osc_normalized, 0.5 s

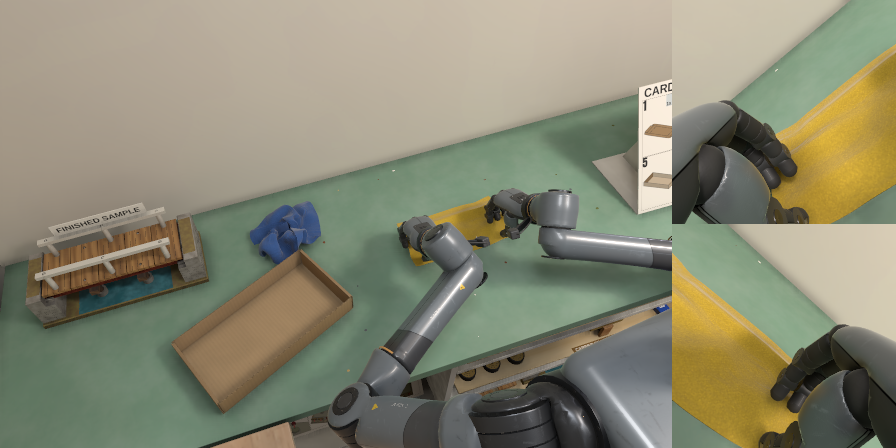R 566 -134 23, 12 0 -99, 99 0 12, 28, tips 17 25 123, 26 69 125, 6 69 124, -15 70 121. L 580 63 25, 12 -1 -99, -99 8 -12, 27, tips 17 -25 123, 26 -69 124, 6 -69 124, -15 -69 121. Camera -50 464 1027, 60 -19 -77, -38 -92 -7

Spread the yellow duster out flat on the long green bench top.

[0.002, 0.001, -0.045, 0.000, 0.000, 0.000, 0.42, 0.000, 0.000, 0.000, 0.000, 0.000, 0.000, 0.000, 0.000, 0.000, 0.000, 0.000, 0.000, -0.004, -0.001, -0.048, 0.000, 0.000, 0.000, 0.43, 0.000, 0.000, 0.000, 0.000, 0.000, 0.000, 0.000, 0.000, 0.000, 0.000, 0.000, 0.000]
